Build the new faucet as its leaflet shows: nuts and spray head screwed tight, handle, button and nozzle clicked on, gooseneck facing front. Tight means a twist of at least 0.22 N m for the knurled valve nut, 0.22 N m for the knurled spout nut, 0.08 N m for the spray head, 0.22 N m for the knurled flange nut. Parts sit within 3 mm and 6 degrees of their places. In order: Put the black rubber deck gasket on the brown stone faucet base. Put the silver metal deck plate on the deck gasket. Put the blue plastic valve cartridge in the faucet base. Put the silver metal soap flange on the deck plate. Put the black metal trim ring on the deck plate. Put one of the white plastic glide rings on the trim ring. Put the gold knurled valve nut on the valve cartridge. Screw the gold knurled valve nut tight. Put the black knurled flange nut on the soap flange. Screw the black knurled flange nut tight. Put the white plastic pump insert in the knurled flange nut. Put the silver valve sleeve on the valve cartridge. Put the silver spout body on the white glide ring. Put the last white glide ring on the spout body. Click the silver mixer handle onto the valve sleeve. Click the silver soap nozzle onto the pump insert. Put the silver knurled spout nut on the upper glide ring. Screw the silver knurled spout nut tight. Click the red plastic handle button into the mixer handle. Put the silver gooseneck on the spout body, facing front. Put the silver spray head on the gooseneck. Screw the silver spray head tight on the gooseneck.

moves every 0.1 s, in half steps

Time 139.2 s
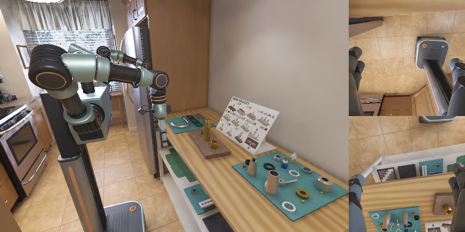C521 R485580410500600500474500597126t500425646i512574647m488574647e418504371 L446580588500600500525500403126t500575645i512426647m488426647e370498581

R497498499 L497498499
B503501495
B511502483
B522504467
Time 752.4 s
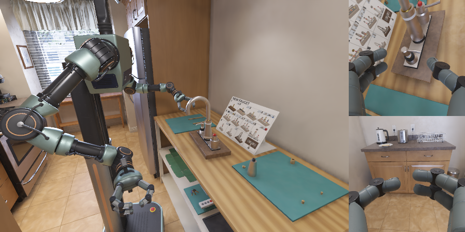C521 R473595335544507411410499456016t500483630i512516630m488516630e387544368 L525599551561557445421540454060t500539645i512462646m488462646e410561585

L474516511533492497500
L473516513532494498500
L474516511532494500500
L475516513534494499500
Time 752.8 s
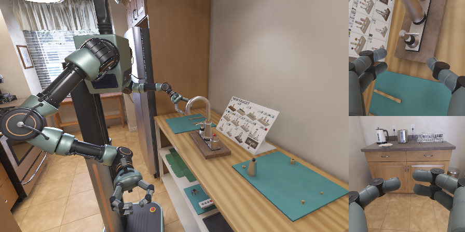C521 R473595335544507411410499456016t500483630i512516630m488516630e387544368 L519603554564568465424553463060t500539645i512462646m488462646e403560585

L475518513534492499500
L475518513534492499500
L476516510532492500500
L476516510532494500500
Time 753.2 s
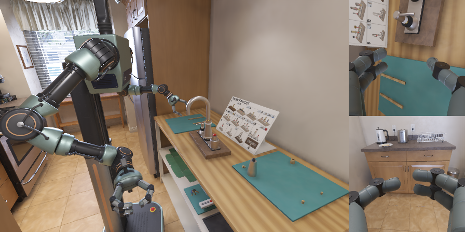C521 R473595335544507411410499456016t500483630i512516630m488516630e387544368 L514607557566574485426561473060t500539645i512462646m488462646e397562579

L476516510532494500500
L476514510530494500500
L480512510528494499500
L484510509522496500500
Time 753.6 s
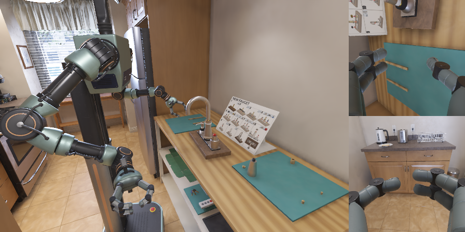C521 R473595335544507411410499456016t500483630i512516630m488516630e387544368 L509610560567574504427566483060t500539645i512462646m488462646e392567567

L489508505514496498500
L494504502
hold
L499500503
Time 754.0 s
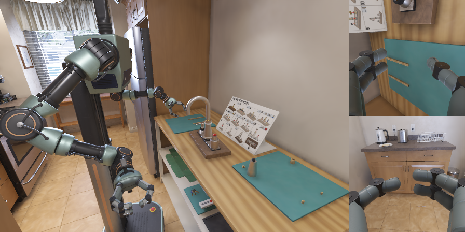C521 R473595335544507411410499455016t500483630i512516630m488516630e387544368 L508611560567574508428567485060t500539645i512462646m488462646e390568562

hold
L501500502501500502500
B499500504
L500498500500500500500 B497499511
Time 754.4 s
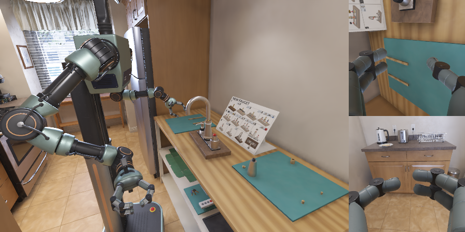C521 R474595335545507411411499455016t500483630i512516630m488516630e387544368 L508611561566574509427567485060t500539645i512462646m488462646e390568562

B494497520
B492496528
B489495536
B487495544
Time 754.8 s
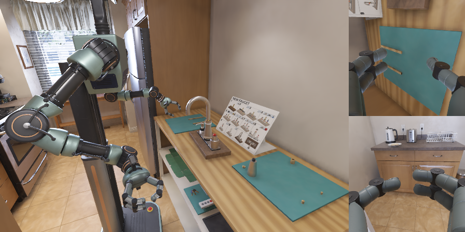C521 R482595340553507415415499447016t500483630i512516630m488516630e392544365 L496611567566574514429567479060t500539645i512462646m488462646e380568559

B485494552
B483492559
B482491565
B481491569
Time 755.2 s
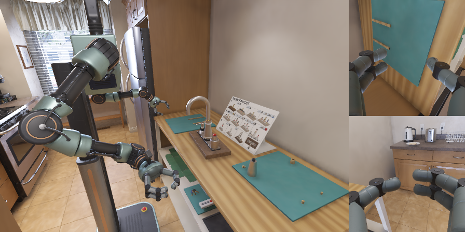C521 R498595351567507426426499433016t500483630i512516630m488516630e404544360 L472611578562574526434567467060t500539645i512462646m488462646e360568550

B479490575
B477489580
B477488583
B476488585
